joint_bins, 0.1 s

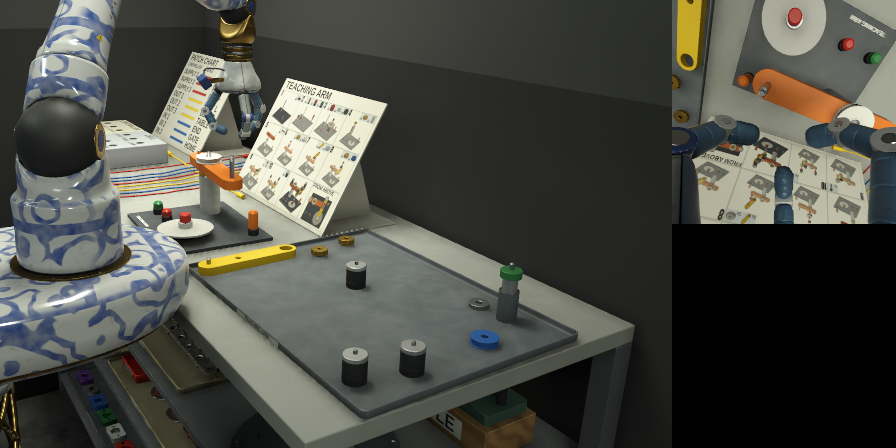R joints -62 37 -31 81 20 68 -55, 450 352 197, -1 0 -100, 11 99 0, 45, tips 0 -33 133, 26 15 132, -26 14 133. Torso joints 589. Base. Camera -82 -987 499, 47 82 -32, 87 -49 3

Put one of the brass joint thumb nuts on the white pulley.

138 125 132 138 125 120 105 68 128 129 128 125 126 127 131 127 127 128 128 128 128
